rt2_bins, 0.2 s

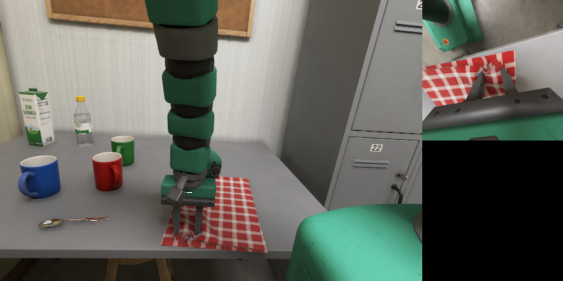R 333 302 17, -1 0 -100, 5 100 0, 34. Camera -80 302 362, 95 -9 -31, -7 -99 8

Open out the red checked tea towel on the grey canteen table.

0 128 127 128 128 128 128 145
